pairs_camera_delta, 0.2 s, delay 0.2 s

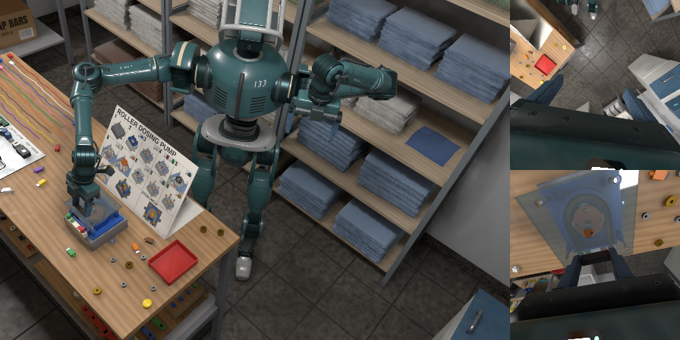R -559 122 1454, -27 77 58, 75 54 -38, 51. L 152 -105 1255, -13 68 72, 98 19 -1, 110. Base. Camera 2206, 12 -68 -72

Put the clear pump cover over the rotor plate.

R: position x=-2 y=+7 z=+9 rotation rx=+0.1 ry=+0.1 rz=+0.0 grip=-11 | L: position x=+0 y=+0 z=+0 | base forward=+0 left=+0 turn_left=+0.0
